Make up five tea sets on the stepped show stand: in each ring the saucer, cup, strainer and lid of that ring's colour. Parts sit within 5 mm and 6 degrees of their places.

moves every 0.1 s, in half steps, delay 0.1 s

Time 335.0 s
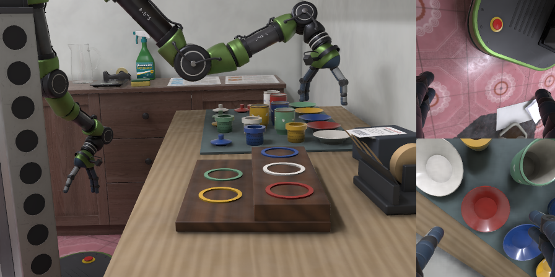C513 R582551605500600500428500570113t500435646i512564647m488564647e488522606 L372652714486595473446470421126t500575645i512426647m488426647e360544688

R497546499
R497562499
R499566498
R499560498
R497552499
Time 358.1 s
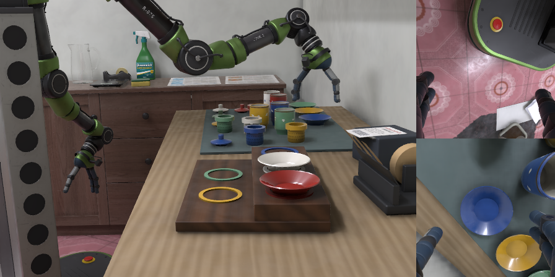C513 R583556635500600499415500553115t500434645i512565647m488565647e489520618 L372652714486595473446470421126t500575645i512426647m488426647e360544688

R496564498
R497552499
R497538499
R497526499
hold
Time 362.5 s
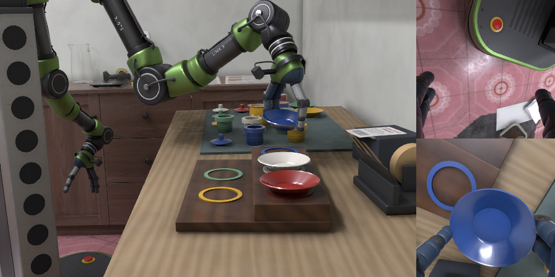C513 R544551528500600501455499589083t500450645i512550646m488549646e467534579 L372652714486595473446470421126t500575645i512426647m488426647e360544688

R464502416499514498500
R475500442
R486498469
R493496490498502501500
hold
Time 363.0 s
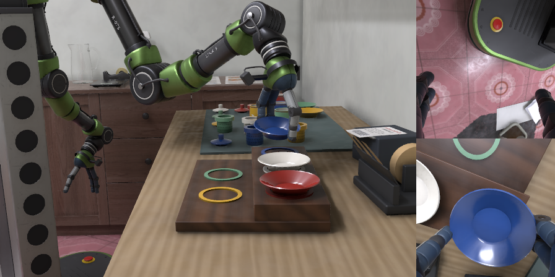C513 R538552513500600501462499592083t500450645i512550646m488549646e466533572 L372652714486595473446470421126t500575645i512426647m488426647e360544688

R497498499
hold
R501510497
R507532493
R508544490
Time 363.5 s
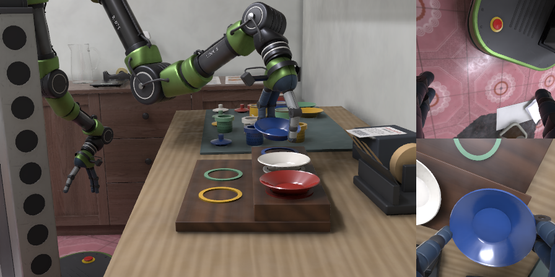C513 R539553512499600500463500593083t500450645i512550646m488549646e467533572 L372652714486595473446470421126t500575645i512426647m488426647e360544688

R504540492
R501526497
R500514500
R498506501
hold
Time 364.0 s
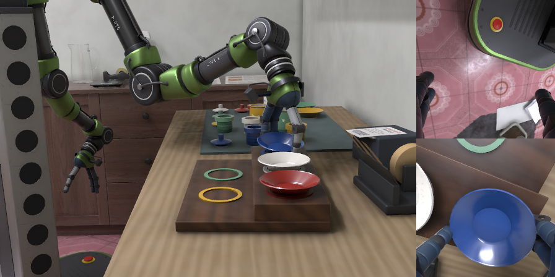C513 R540561511499600500463500593083t500450645i512550646m488549646e466533573 L372652714486595473446470421126t500575645i512426647m488426647e360544688

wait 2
Rt500501500i500499500
hold
Rt500499500i500501500m500501500
Rt500498500i500502500m500502500
Rt500496500i500504500m500504500
R497498499t500495500i500504500m500505500
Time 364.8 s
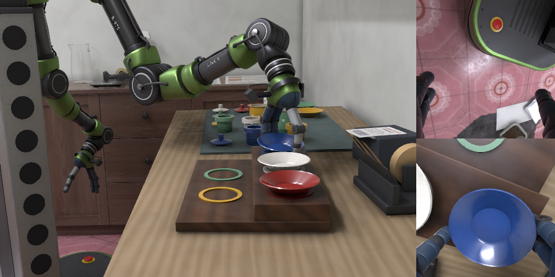C513 R540561511500600500463500593085t500448645i512551646m488550646e466533573 L372652714486595473446470421126t500575645i512426647m488426647e360544688

Rt500489500i500511500m500512500
Rt500488500i500512500m500513500
Rm500510500
Ri500504500
Ri500501500
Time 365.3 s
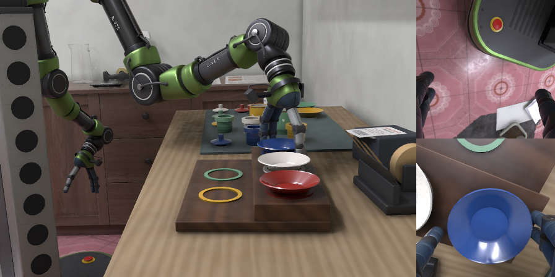C513 R540561511500600500463500593112t500435645i512564646m488564646e466533573 L372652714486595473446470421126t500575645i512426647m488426647e360544688

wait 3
R492492503
R489486505
R489486505
R492492503
hold
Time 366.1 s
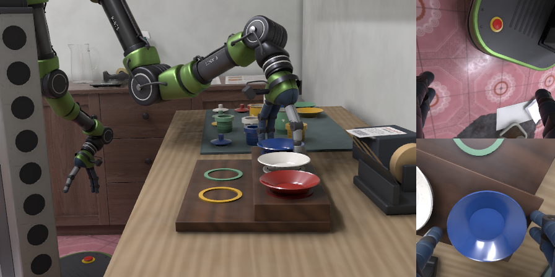C513 R539559512500600500463500593115t500434645i512565646m488565646e465534573 L372652714486595473446470421126t500575645i512426647m488426647e360544688

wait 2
Rt500509500i500491500m500490500
Rt500512500i500487500m500487500
Rt500512500i500488500m500487500
Rt500503500i500498500m500497500
Rt500507501i500495501m500494501
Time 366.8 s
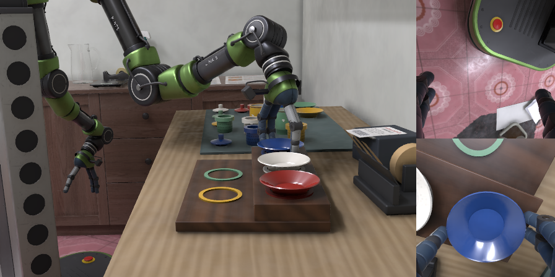C513 R539560512499600500463500593094t500444645i512554646m488554646e465534573 L372652714486595473446470421126t500575645i512426647m488426647e360544688

Rt500514501i500490501m500489501
Rt500517501i500487501m500486501
Rt500516500
R496488501t500517499i500487500m500485500
R496476501499500498500
R497462502t500516500
R496456505
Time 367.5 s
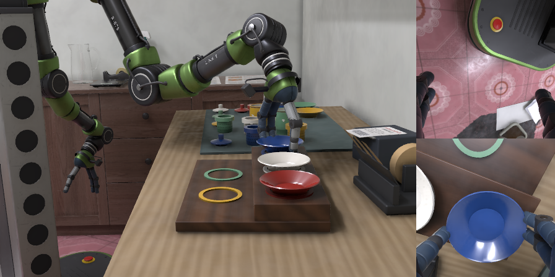C513 R538558512500600500463500593090t500447645i512553647m488553646e465534573 L372652714486595473446470421126t500575645i512426647m488426647e360544688

R495462506
R495476503t500515500i500488500m500487500
hold
hold
Rt500514501i500489501m500488501
